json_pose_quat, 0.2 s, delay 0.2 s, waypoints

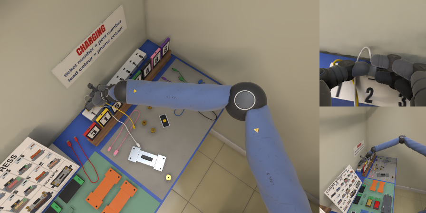R 681 -1092 881, 55 -35 -76, -63 -77 -9, 4, tips 0 -17 159, 15 6 161, -15 14 161. Base. Camera 427 -610 1880, -8 -35 -94, -98 19 1
{"arm": {"position": [0.681, -1.092, 0.881], "rotation": [0.075, 0.879, -0.329, 0.338], "gripper": 0.004, "thumb": [0.000, -0.017, 0.159], "index": [0.015, 0.006, 0.161], "middle": [-0.015, 0.014, 0.161]}, "base": [0.000, 0.000, 0.000]}

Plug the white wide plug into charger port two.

{"arm": {"position": [0.678, -1.091, 0.879], "rotation": [0.064, 0.879, -0.333, 0.335], "gripper": 0.000, "thumb": [0.000, -0.011, 0.156], "index": [0.015, 0.001, 0.158], "middle": [-0.015, 0.007, 0.158]}}
